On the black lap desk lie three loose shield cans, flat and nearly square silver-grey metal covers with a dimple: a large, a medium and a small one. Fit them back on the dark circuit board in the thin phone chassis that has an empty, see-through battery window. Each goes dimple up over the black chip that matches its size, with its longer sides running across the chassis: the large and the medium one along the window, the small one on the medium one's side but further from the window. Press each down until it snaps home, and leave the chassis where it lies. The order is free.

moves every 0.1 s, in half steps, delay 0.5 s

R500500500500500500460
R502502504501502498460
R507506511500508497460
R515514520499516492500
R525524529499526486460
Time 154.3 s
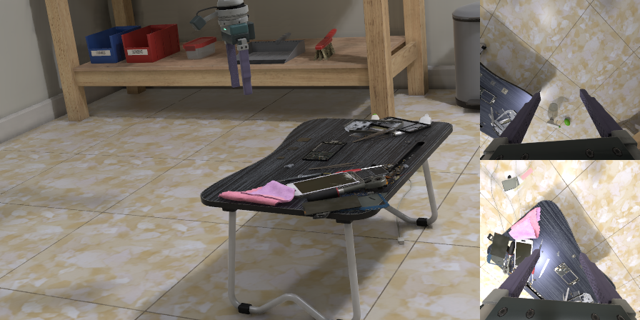C518 R489604679500600500470500595080e437535697 L482591803500600500470500595080e437549830

R530530536498532483460
R531532538498534483467
R532530540498534483500
R531530538498534483500
R529530537500532482500
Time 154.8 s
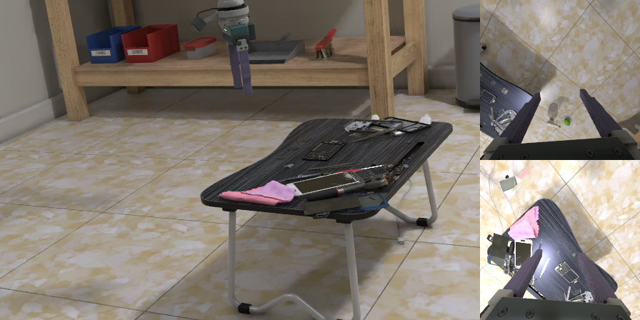C518 R490605681504600500476501597063e436537700 L482591803500600500470500595080e437549830

R529530537500532482500
R527530536498534483500
R529530537498534483500
R528528539497534482500
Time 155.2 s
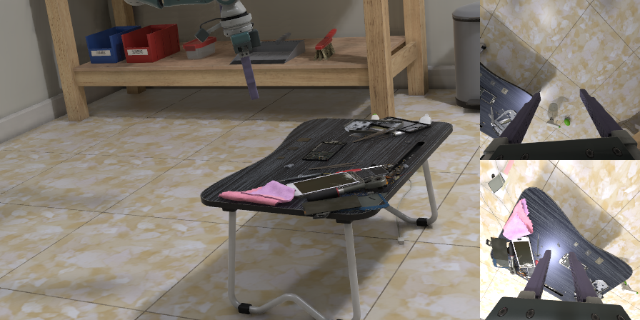C518 R496611689514599497499504600027e436543708 L482591803500600500470500595080e437549830

R528528539497534482500
R524526533498528483500
R516520524499520489500
R510510513499512494500
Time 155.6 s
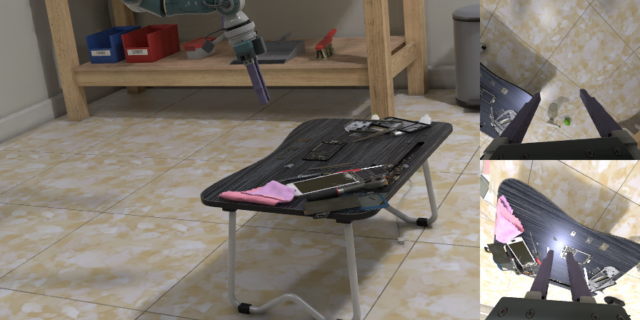C518 R501616695523597492519503598026e435547715 L482591803500600500470500595080e437549830

hold
hold
hold
R500502500 L500502500
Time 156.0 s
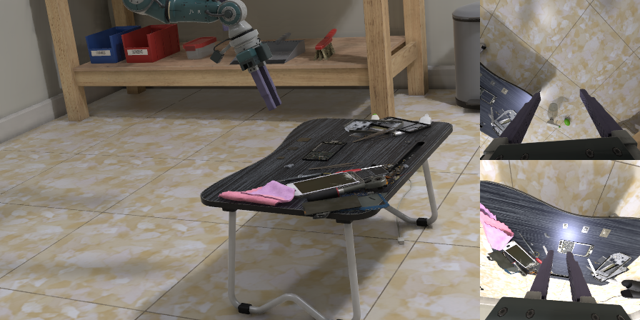C518 R507623702532593485542501591026e436552728 L482591803500600500470500595080e437549830

R500510500e499510502 L500510500e500510500
R500524500e499524502 L500524500e500524500
R500540500e500540500 L500540500e500540500
R500554500e502546501 L500554500e497548500
R500558500e503548500 L500558500e497550500
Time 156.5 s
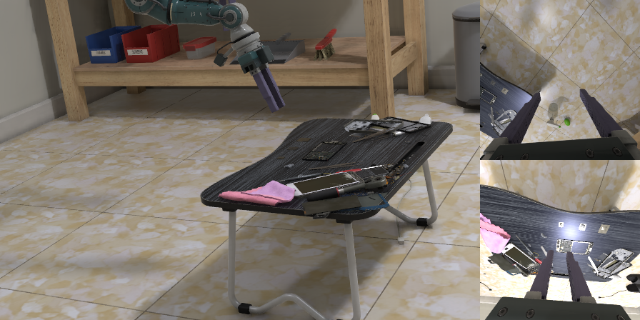C518 R508623704533593483545500589026e437552729 L482591803500600500470500595080e437549830

R500554500e502546501 L499554502e497548500
R501548498e500546500 L500548500e499546502
R501546498e500546500 L500546500e500546500
R500544500e497546500 L500544500e502546501
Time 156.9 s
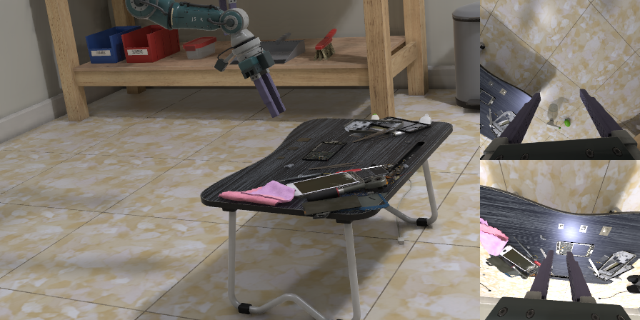C518 R508628704533593483545500589026e437556729 L482595803500600500470500595080e437553830

R500546500e497546500 L500546500e500546500
R499542502e497546500 L500542500e501546498
R500530500e494544501 L500530500e504542498
R500514500
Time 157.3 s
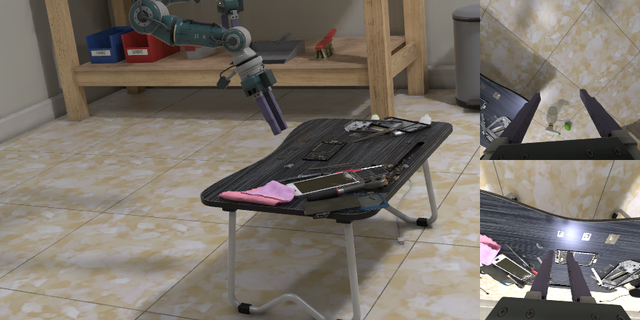C518 R508638704533593483545500589026e438565729 L482606803500600500470500595080e437562830

hold
hold
hold
hold
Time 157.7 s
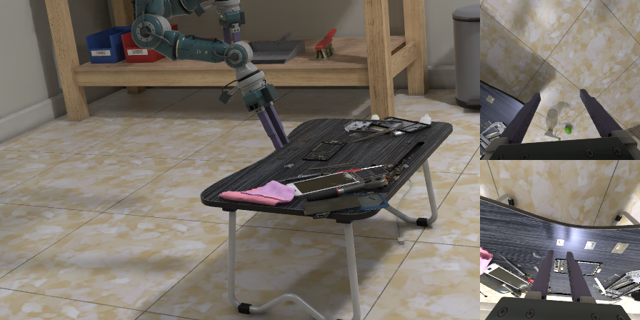C518 R508647704533593483545500589026e438574729 L482615803500600500470500595080e437571830

hold
R498506499 L500502500
R498510499501502498500
R497512497
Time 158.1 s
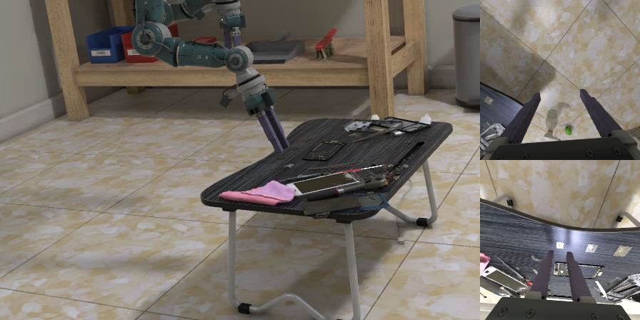C518 R508649704533593483545500589026e437578729 L482616803500600500470500595080e437574830

R498512499
R498512499
R500512500
R500510500
R500508500
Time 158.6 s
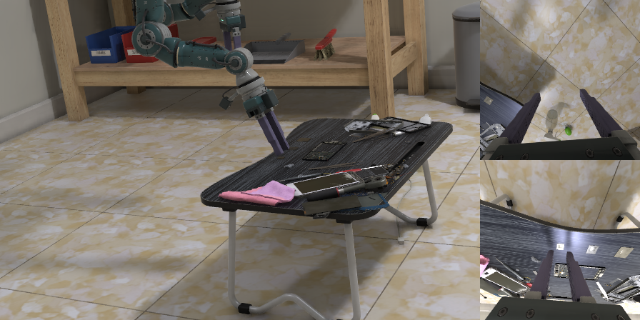C518 R508650703533593483546500589026e437578729 L482617803500600500470500595080e437574830

R498508499
R498508499
R500500500
hold
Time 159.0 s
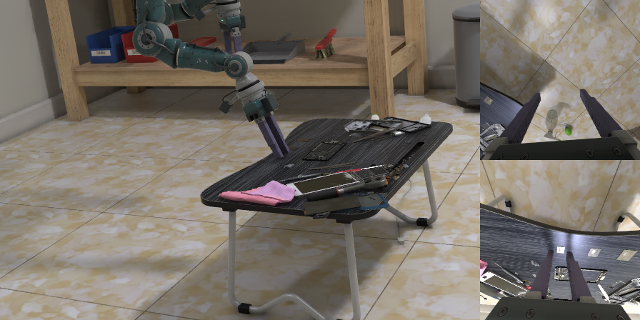C518 R508652703534593483546499589026e438578729 L482617803500600500470500595080e437574830

hold
hold
hold
hold
hold
